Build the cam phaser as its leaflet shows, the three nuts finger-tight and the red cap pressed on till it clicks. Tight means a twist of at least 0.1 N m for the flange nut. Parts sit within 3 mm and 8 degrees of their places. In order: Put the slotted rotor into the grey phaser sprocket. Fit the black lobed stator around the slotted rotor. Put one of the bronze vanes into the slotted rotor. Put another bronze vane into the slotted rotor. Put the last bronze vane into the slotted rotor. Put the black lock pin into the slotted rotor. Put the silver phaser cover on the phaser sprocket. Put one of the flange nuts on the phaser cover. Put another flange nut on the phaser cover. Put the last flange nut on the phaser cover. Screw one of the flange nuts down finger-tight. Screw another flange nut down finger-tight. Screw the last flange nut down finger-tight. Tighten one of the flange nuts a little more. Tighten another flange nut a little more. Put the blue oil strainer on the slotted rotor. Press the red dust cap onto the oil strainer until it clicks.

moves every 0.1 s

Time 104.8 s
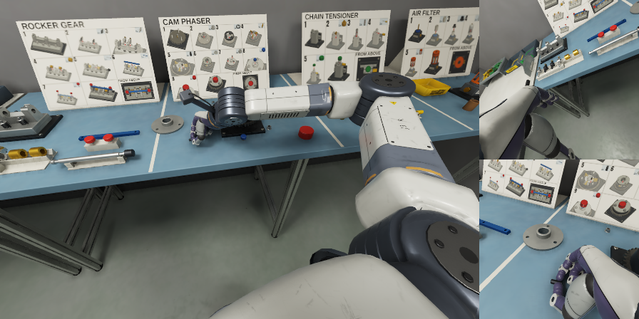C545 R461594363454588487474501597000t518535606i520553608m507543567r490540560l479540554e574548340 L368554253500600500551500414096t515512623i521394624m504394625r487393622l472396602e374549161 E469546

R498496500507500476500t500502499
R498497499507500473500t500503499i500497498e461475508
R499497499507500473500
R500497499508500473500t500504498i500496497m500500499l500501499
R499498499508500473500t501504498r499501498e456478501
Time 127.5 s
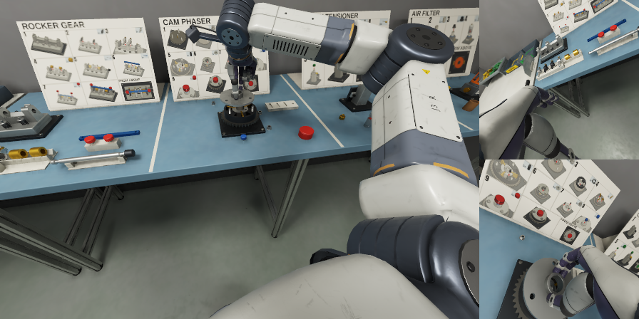C545 R498566388500600500514500599031t515522624i524568625m507568625r490542556l478541551e573528337 L368554253500600500551500414096t515512623i521394624m504394625r487393622l472396602e374549161 E469546

R510513501
R503510500500501499500
hold
hold
hold
hold
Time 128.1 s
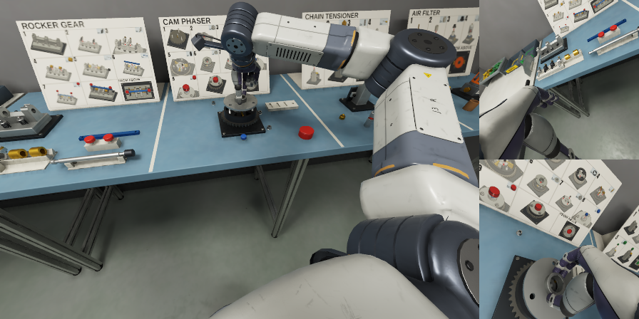C545 R500569388501600500516500599031t515522624i524568625m507568625r490542556l478541551e575530337 L368554253500600500551500414096t515512623i521394624m504394625r487393622l472396602e374549161 E469546

R500501501499500502500
R500502502498501503500
R500502501
R500502500
R500502499
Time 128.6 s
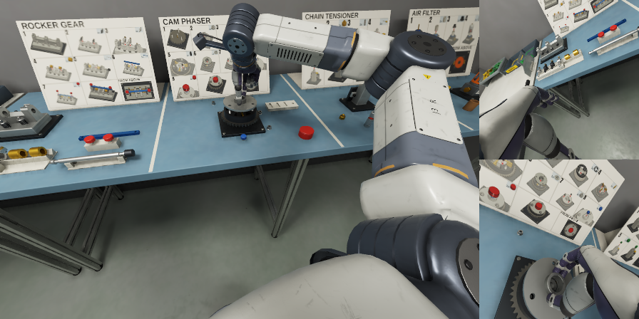C545 R500570388498600498516502599031t515522624i524568625m507568625r490542556l478541551e575531337 L368554253500600500551500414096t515512623i521394624m504394625r487393622l472396602e374549161 E469546

R500502500500501500500
R500503500t505539485i498481494m498479491r500501499
R500504500
R500503500
hold
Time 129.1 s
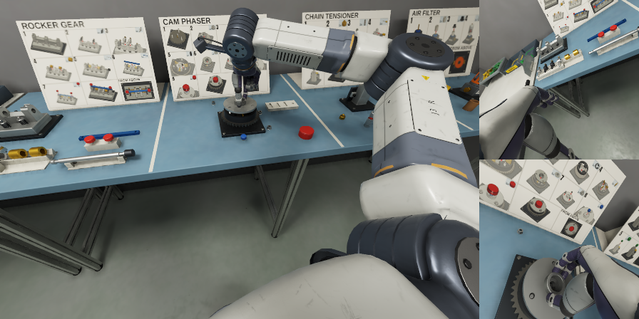C545 R500572388498600498517502598031t515522624i525568625m504567625r490543556l478541551e575531337 L368554253500600500551500414096t515512623i521394624m504394625r487393622l472396602e374549161 E469546

hold
R500502500
R500505500
R500507500
R500506500
hold
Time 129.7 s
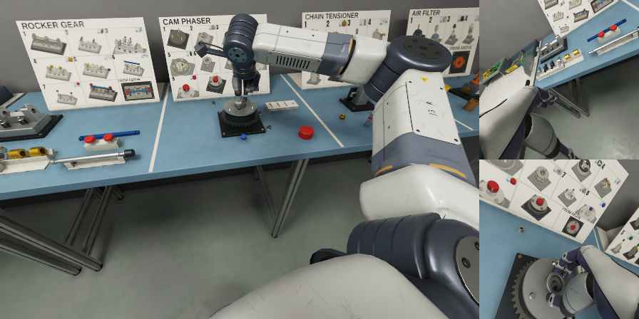C545 R500574388498600498517502598031t516522624i525568625m504567625r490543556l478541551e576532338 L368554253500600500551500414096t515512623i521394624m504394625r487393622l472396602e374549161 E469546

hold
hold
R500501500t501521495i498490498m501490497
Rt500501500i500499500m500499500
Rt500498500i500502500m500502500
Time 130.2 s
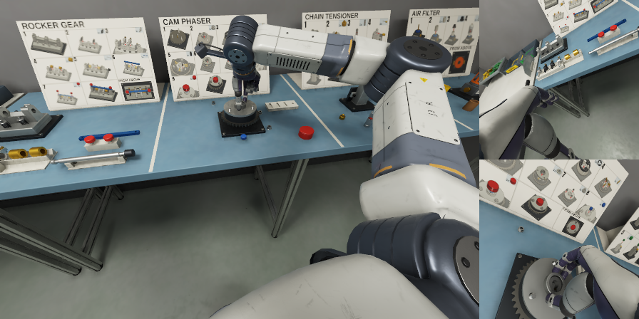C545 R500575388498600498517502598033t516520625i525569626m504567625r490543556l478541551e576533338 L368554253500600500551500414096t515512623i521394624m504394625r487393622l472396602e374549161 E469546

Rt500497500i500504500m499504500
Rt500493500i500510500m500510500r500499502l500499502
Rt500495500i499510500m501511500r500497503l501497503
Rt499498500i499509500m502510500r500498506l500498505
Rm502507500r500499504l500499503
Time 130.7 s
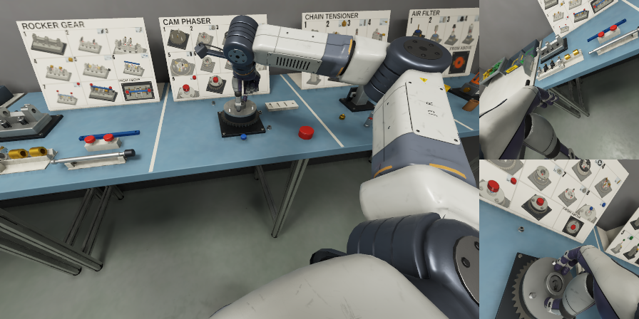C545 R500575388498600498517502598049t515514625i524578625m505579625r490540560l478539555e576533338 L368554253500600500551500414096t515512623i521394624m504394625r487393622l472396602e374549161 E469546

R500495501t500502500i499505500m502504500r500500503l500500502
R500486501m502502500r500500502l501500502
R499478500m501498500r500500502
R499474500i501497500m500496500r500500502
R500479500i501496500m499496500r500500502l500500502
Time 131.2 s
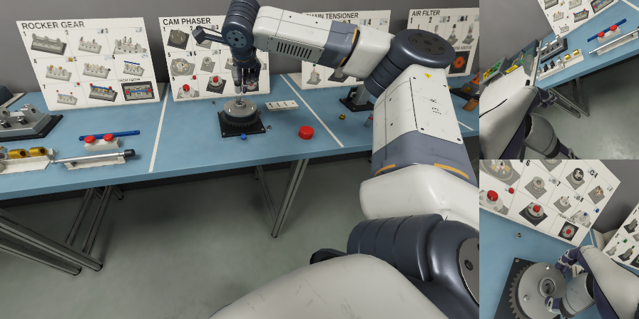C545 R500565388498600498517502598049t515516625i523581625m507579625r490540563l479539557e575530337 L368554253500600500551500414096t515512623i521394624m504394625r487393622l472396602e374549161 E469546

R500490500i501496500r500500502
Rr500500502
Ri500499500l500500501
R500500500
Ri499501500m500499500
Rt499494501i498508502m499490497
Rt499484501i495518501m499472478
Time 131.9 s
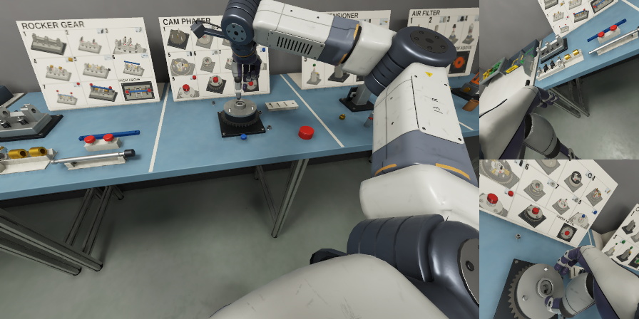C545 R500564388498600498517502598048t515515625i523580626m506575625r490540566l478539560e575529337 L368554253500600500551500414096t515512623i521394624m504394625r487393622l472396602e374549161 E469546

Rt500476499i495524499m499470463
Rt500478497i494519496m500479458
Ri498511497m500492474
Ri497504498m501497486
Ri498501500m501499494
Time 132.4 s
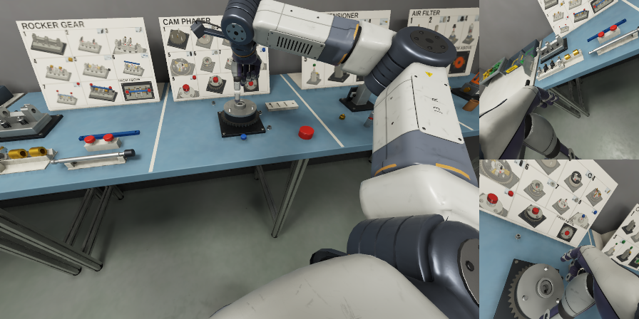C545 R500564388498600498517502598071t515489623i517605624m506544578r490540566l478539560e575529337 L368554253500600500551500414096t515512623i521394624m504394625r487393622l472396602e374549161 E469546

hold
Rt500504501i499496501
R506501498500499500500t501516501i500485501e507499497
R515501494500497500500t500517498i500487501e517501493
R524502490500495500500t500514495i500486494e527505489
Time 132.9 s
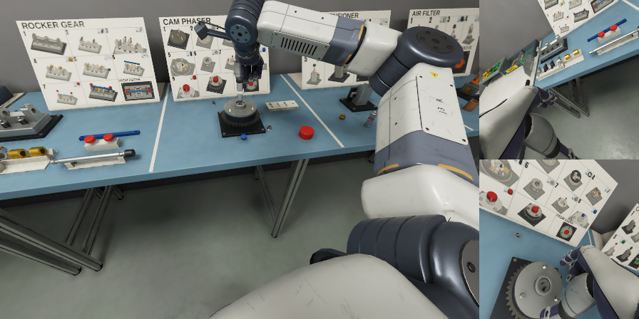C545 R501565388498600498516502599057t515497624i515596625m507543575r490540566l478539560e578529336 L368554253500600500551500414096t515512623i521394624m504394625r487393622l472396602e374549161 E469546

R531502487501495499500t500511489i500486484
R535503486501495499500t501511485i501488483
R537504485500495500500t501512488i501490489
R535511486500495500500t501512492i501490496
R530520487500495499500t501509497i501489499
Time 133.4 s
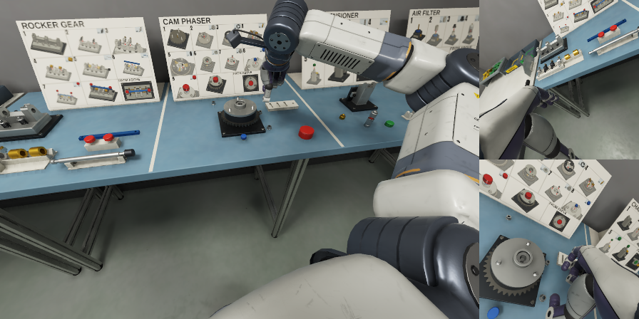C545 R520567380499600499506501600024t516519607i516574608m507543575r490540566l478539560e596536327 L368554253500600500551500414096t515512623i521394624m504394625r487393622l472396602e374549161 E469546

R520527491500495499500t501504499i501495500
R510528496500495500500t501505500i501496500
R503527499500495499500t500499500i501497499m500500499
R500523500500496499500t500497500i500499500
R500519500500496500500t500502500i500499500
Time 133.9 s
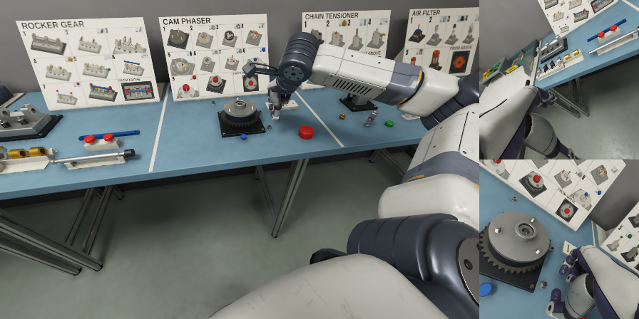C545 R525581378500600499497501600016t517524606i518566607m507543574r490540566l478539560e603543322 L368554253500600500551500414096t515512623i521394624m504394625r487393622l472396602e374549161 E469546

R500514500
R500509500500499500500m500500501
Rt501505498i501494498m500500499r500500499l501500499
Rt500499500i499500500m499500500
Rt500500501r500500501l501500500
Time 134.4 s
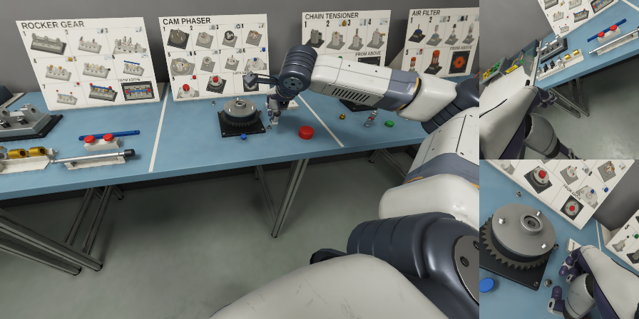C545 R525585378500600499495501600009t518529606i518563606m506543573r490540565l479539559e604545321 L368554253500600500551500414096t515512623i521394624m504394625r487393622l472396602e374549161 E469546

Rt500499501i499503501m500500501l500500501
R500506502500502500500
R501515504500505500500
R501521504500506500500e496498503
R500521503500505500500e497499503
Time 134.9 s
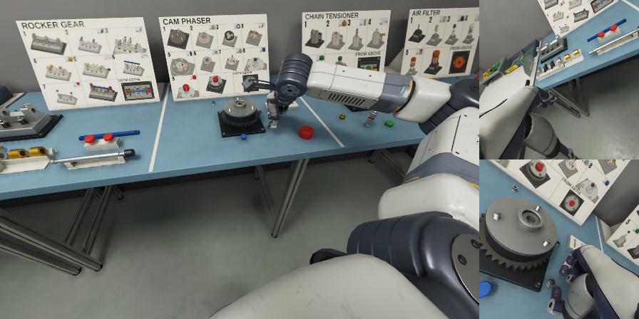C545 R526589379500600499499501600011t518528607i517566607m506543574r490540566l479539560e603545322 L368554253500600500551500414096t515512623i521394624m504394625r487393622l472396602e374549161 E469546

R500517502501503500500
R500514500
R500508499
R500503500
hold
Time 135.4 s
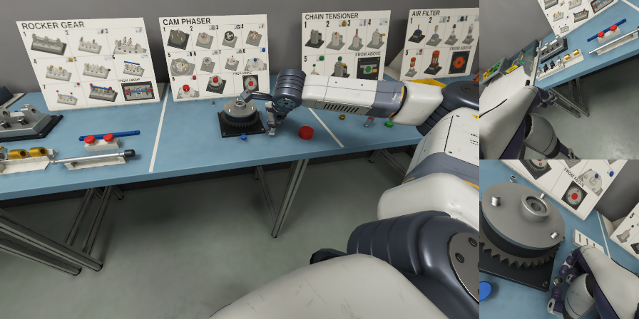C545 R526596379500600500503500600011t518528607i517566607m506543574r490540566l479539560e603546323 L368554253500600500551500414096t515512623i521394624m504394625r487393622l472396602e374549161 E469546

hold
Rt500502500i500498500
Rt500505500i501495500
hold
Ri501495500
Rt500502500i500495500
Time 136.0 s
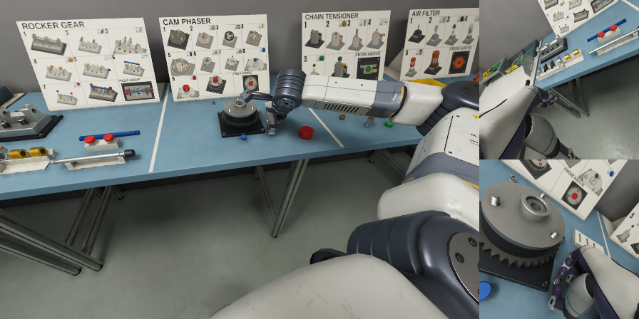C545 R526596379500600500503500600004t518533607i518560608m506543574r490540566l479539560e603546323 L368554253500600500551500414096t515512623i521394624m504394625r487393622l472396602e374549161 E469546

hold
Rt500498499i500499499
Rt500501498i500498498m500500498r500500498l500501498
Rt500502498m500500497r500500497l501500497
R500494500t500503499i500496499m500500497
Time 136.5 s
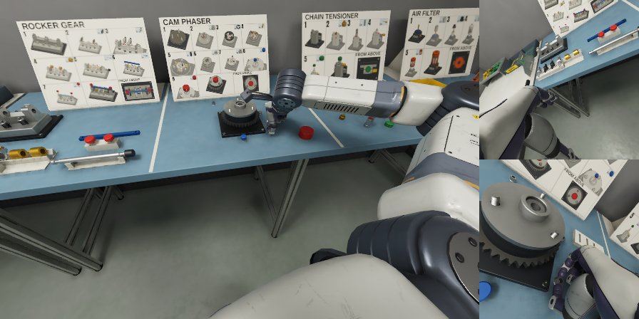C545 R526596379500600500503500600004t518533606i518559607m507543572r490540564l479539558e603546323 L368554253500600500551500414096t515512623i521394624m504394625r487393622l472396602e374549161 E469546

R500485500t500503499m500500497r500500497l501500497
R500472500500503500500i501496499m500500497r500500497
R500461500500506500500t501503498m500500497l500500498
R497453501500508500500m500500497r500500497l500500498
R492451502500509500500e483480511
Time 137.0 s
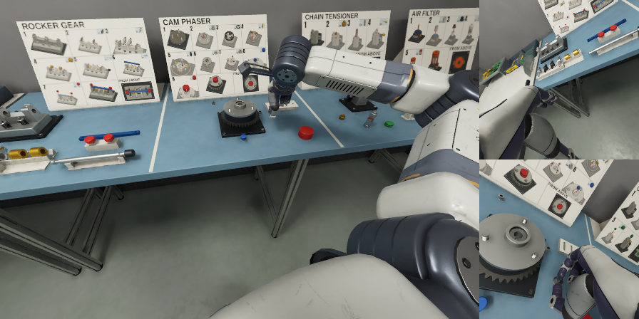C545 R525578379500600500512500599003t518533606i519558608m507544568r491540560l479539554e601542324 L368554253500600500551500414096t515512623i521394624m504394625r487393622l472396602e374549161 E469546

R481462506499509500500t500503498m500500497r499501498l500501498e474476516
R470479510499509500500
R468496510500509499500
R473507508500508499500m500501499r500501498l500501499
R483513505500507500500
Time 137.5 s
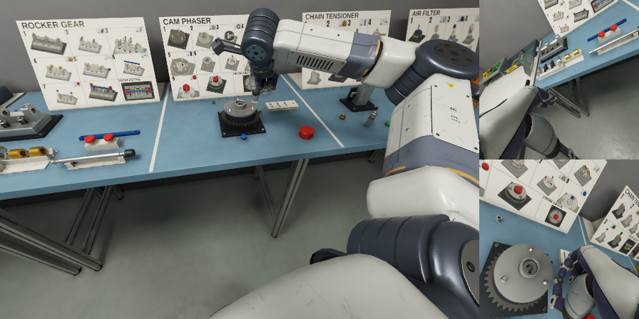C545 R512572383500600499527501596003t518533607i519558608m507544565r490541558l478541553e585533333 L368554253500600500551500414096t515512623i521394624m504394625r487393622l472396602e374549161 E469546

R493514503501505500500
R499510501501503500500
hold
hold
R500502499502500500500
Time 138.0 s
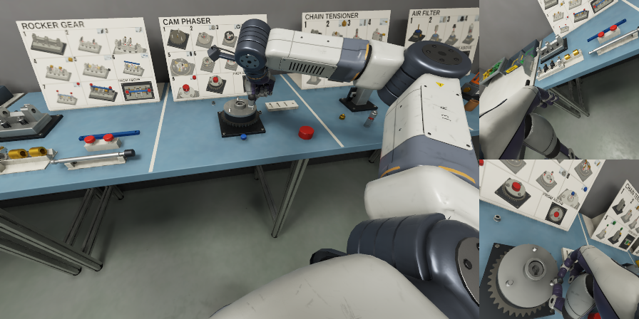C545 R511575384500600500531500595003t518533607i519558608m507544565r490542557l478541552e582534335 L368554253500600500551500414096t515512623i521394624m504394625r487393622l472396602e374549161 E469546

R500505499503500499500
R500505500
R500504500501500499500
R500503500
R500504500
